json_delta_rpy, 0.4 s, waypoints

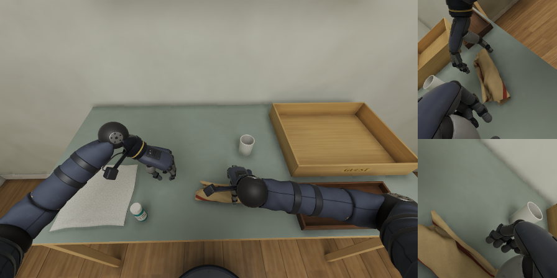R 420 -85 74, 0 0 -100, 100 3 0, 84, tips 15 -2 125, 21 96 125, 4 98 125, -12 97 122, -28 99 105. L 433 149 127, 0 0 -100, 2 100 0, 11, tips 15 -28 124, 15 -65 125, 6 -43 74, -10 -40 66, -22 -39 60. Base. Head 0 49. Camera 128 0 674, 66 0 -75, 0 -100 0

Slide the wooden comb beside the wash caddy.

{"right": {"position": {"x": -0.7, "y": 2.8, "z": -34.4}, "rotation": {"roll": 0.0, "pitch": 0.0, "yaw": -1.2}, "grip": 0.73, "thumb": {"thumb_x": 0.1, "thumb_y": 7.7, "thumb_z": -0.1}, "index": {"index_x": 0.0, "index_y": -8.1, "index_z": 0.0}, "middle": {"middle_x": 0.0, "middle_y": -8.0, "middle_z": 0.0}, "ring": {"ring_x": 0.0, "ring_y": -7.6, "ring_z": 0.0}, "little": {"little_x": -0.1, "little_y": -7.6, "little_z": 3.3}}, "left": {"position": {"x": 0.0, "y": -0.1, "z": 0.1}, "thumb": {"thumb_x": 0.0, "thumb_y": -0.8, "thumb_z": 0.4}, "index": {"index_x": -0.4, "index_y": -0.2, "index_z": 0.3}, "middle": {"middle_x": -0.1, "middle_y": 0.0, "middle_z": 0.2}, "ring": {"ring_x": -0.1, "ring_y": 0.1, "ring_z": 0.0}, "little": {"little_x": 0.5, "little_y": -0.4, "little_z": -0.6}}}
